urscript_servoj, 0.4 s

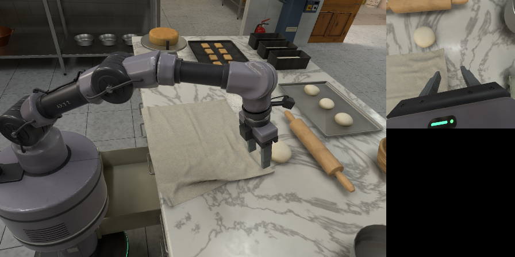R joints 112 50 38 -22 90 -57, -204 -636 1016, -3 -29 -96, -99 -13 7, 59. Torso joints 28. Camera -628 -283 1533, 72 -24 -65, -25 -97 9
servoj([1.9551, 0.8813, 0.6579, -0.3767, 1.5702, -1.0016])
rq_move(117)
set_torso([0.028])

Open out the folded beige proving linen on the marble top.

servoj([1.9125, 1.0687, 0.5234, -0.2474, 1.3974, -0.8299])
rq_move(185)
